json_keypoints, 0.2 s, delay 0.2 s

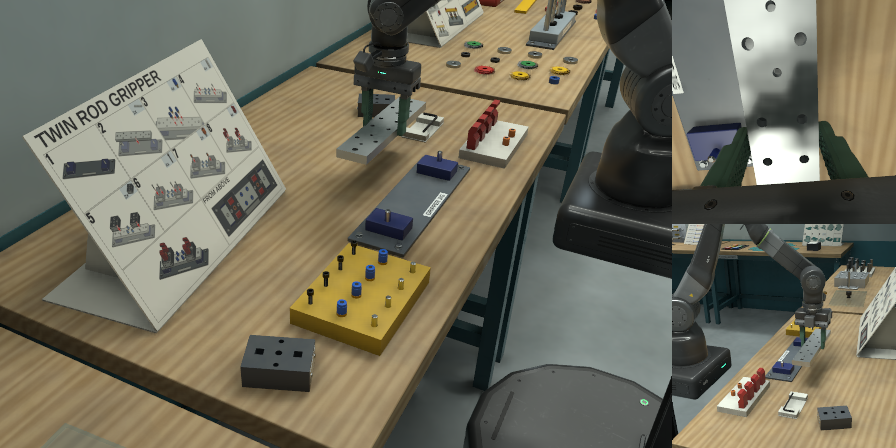R 507 103 104, 0 0 -100, 100 0 0, 58. Base. Camera 53 1173 616, 39 -75 -53, -88 -47 1
{"arm": {"points": [507.3, 102.7, 224.2, 468.2, 102.6, 104.3, 546.1, 102.7, 104.2]}, "base": [0.0, 0.0, 0.000]}

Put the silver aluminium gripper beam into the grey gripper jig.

{"arm": {"points": [462.6, 135.9, 220.5, 428.6, 135.4, 100.6, 496.3, 136.0, 100.5]}, "base": [0.0, -0.2, 0.000]}
